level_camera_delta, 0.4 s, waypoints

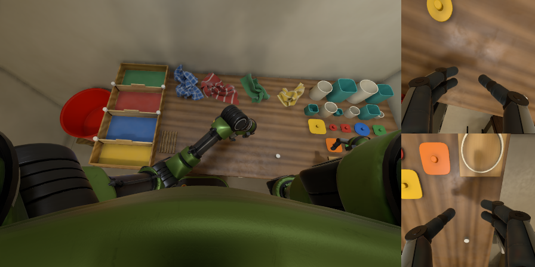R 608 710 171, 0 100 0, 2 0 -100, 45, tips 0 -32 146, 12 30 147, -12 30 147. L 187 743 271, -1 100 1, 99 1 14, 35, tips 0 27 145, 12 -26 146, -12 -26 146. Base. Head 0 69. Camera 836, 0 93 36, 100 0 0

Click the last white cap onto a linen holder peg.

R500500500500500500501t500500500i500500500m500500500 L676522438500521499499t500500500i500500500m500500500 E500500
